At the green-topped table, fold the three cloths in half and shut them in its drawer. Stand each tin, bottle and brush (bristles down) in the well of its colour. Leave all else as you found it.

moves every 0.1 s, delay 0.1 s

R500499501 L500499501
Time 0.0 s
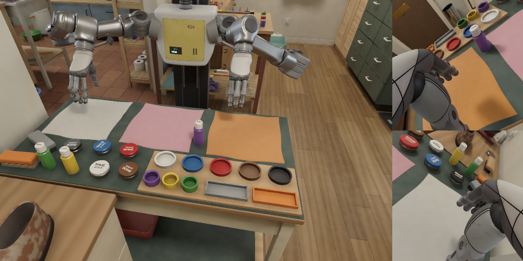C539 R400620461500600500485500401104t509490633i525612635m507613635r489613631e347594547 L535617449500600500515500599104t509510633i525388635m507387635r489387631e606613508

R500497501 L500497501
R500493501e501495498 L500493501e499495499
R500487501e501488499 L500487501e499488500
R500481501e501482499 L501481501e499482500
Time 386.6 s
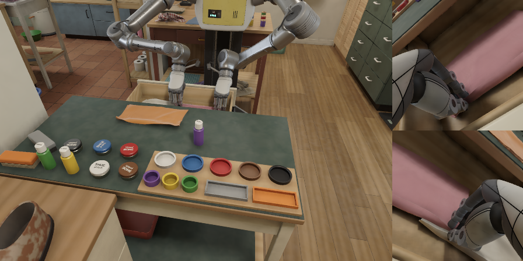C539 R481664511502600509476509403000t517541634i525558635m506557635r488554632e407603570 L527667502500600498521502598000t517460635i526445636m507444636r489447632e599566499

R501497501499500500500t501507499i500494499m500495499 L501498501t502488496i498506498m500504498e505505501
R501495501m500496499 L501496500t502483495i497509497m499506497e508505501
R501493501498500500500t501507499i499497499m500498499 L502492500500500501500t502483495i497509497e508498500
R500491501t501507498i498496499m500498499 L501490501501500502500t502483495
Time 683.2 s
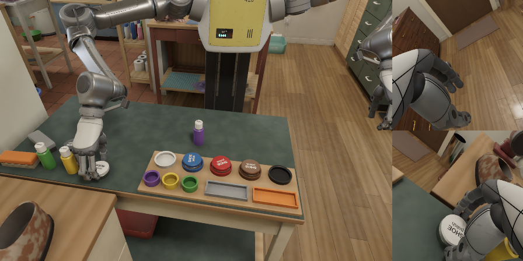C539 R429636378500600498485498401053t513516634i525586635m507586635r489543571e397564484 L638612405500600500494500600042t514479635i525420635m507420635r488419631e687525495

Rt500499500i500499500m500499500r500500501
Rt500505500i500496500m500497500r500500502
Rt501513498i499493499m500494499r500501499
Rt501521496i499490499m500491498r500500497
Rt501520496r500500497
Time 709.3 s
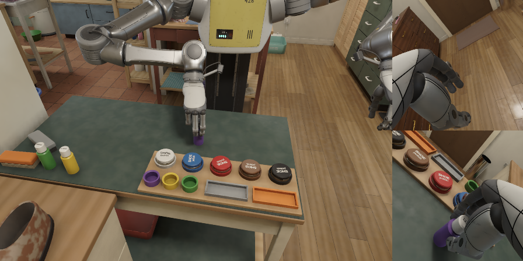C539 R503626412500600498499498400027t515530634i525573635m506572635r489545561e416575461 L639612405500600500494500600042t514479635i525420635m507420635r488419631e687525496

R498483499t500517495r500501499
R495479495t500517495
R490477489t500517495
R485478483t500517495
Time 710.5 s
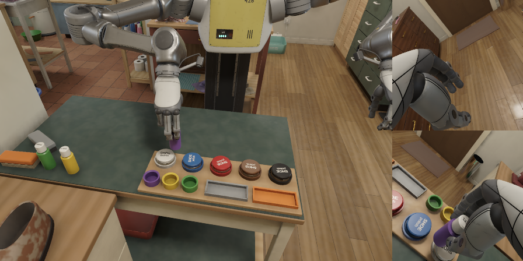C539 R484610388500600499496499400027t515530634i525573635m506572635r489546560e410560464 L639612405500600500494500600042t514479635i525420635m507420635r488419631e687525496

R476502471499502500500t500517495
R478504474t500517495
R481505477t499517495
R485507482t499517495
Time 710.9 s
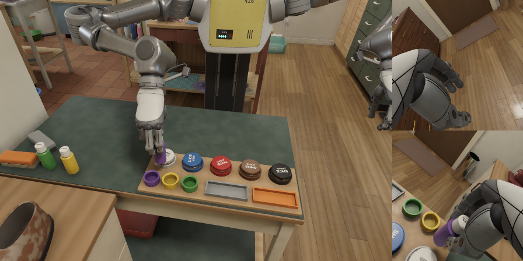C539 R474612375500600499494499400027t515530634i525573635m506572635r489546560e410560464 L639612405500600500494500600042t514479635i525420635m507420635r488419631e687525496

R488509486t499517495
R491509490t499517495
R494508494t499517495
R496505497t499517495
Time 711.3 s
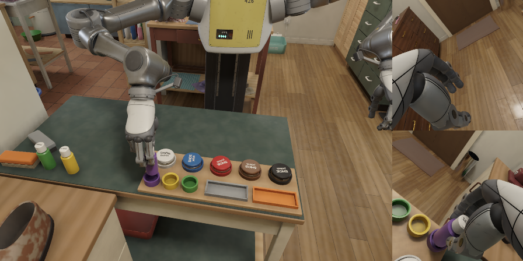C539 R470616369500600499494499400027t515530634i525573635m506572635r489546560e411562463 L639612405500600500494500600042t514479635i525420635m507420635r488419631e687525496

Rt499517495
Rt499517495
Rt499517495
Rt499517495
Rt499517495
Rt499517495
R500501501t499517495
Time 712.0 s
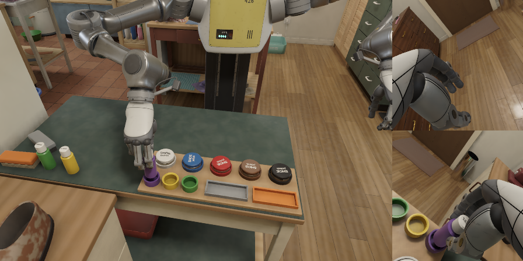C539 R469617369500600498494498400027t515530634i526573635m506572635r489546560e412563463 L639612405500600500494500600042t514479635i525420635m507420635r488419631e687525496

R500503501t499517495
R500505501t498517495
R500506501t498517495
R500507501t498517495
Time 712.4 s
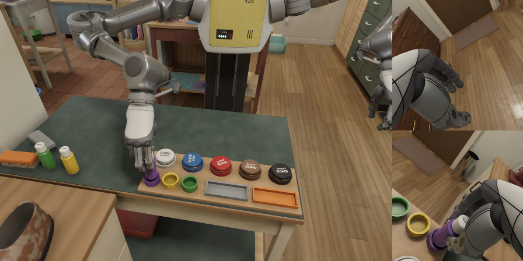C539 R469619369500600498494498400027t515530634i526573635m506572635r489546560e412564463 L639612405500600500494500600042t514479635i525420635m507420635r488419631e687525496

R500507501t498517495e502501498
R499507501t498517495e502502498
R499506501t498517495
R500504501t498517495
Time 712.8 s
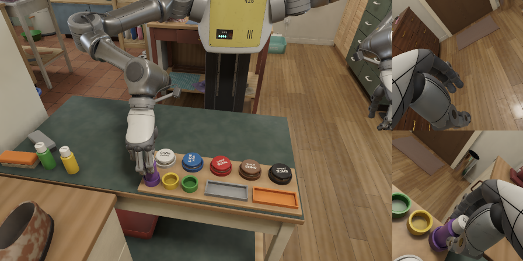C539 R469622368500600498494498400027t515530634i526573635m506572635r489546560e412565463 L639612405500600500494500600042t514479635i525420635m507420635r488419631e687525496

R500502501t498517495
Rt498517495
Rt498517495
Rt498517495m501493497
Rt498517495
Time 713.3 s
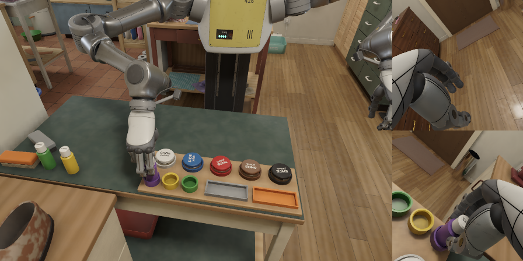C539 R469623368500600498494498400027t515530634i526573635m506572635r489546560e412566463 L639612405500600500494500600042t514479635i525420635m507420635r488419631e687525496

R499499501t498513496i499493498m500495498
Rt499504499i500498499m499498499
Rt500499500i500501500m499500500
hold
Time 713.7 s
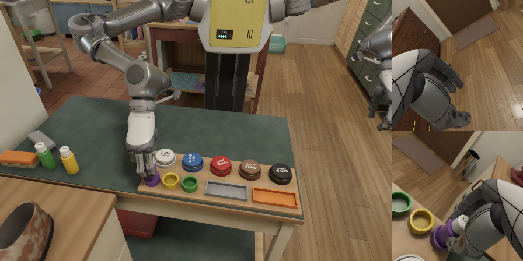C539 R469623368500600498494498400027t515529634i526573635m507573635r489546560e412566463 L639612405500600500494500600042t514479635i525420635m507420635r488419631e687525496

Ri500501500m500501500
Rt500499500i500501500m500501500
Rt500498500i500503500m500503500
Rt499497500m500503500
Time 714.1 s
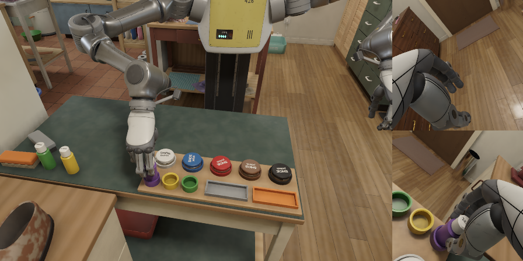C539 R469623368500600498494498400031t515528634i526575635m506574635r489546560e412566463 L639612405500600500494500600042t514479635i525420635m507420635r488419631e687525496

hold
Rt500498500r500498504
Rt500498500i500501500m500502500r500499506
Rt499494500i500505500m501505500r500499507
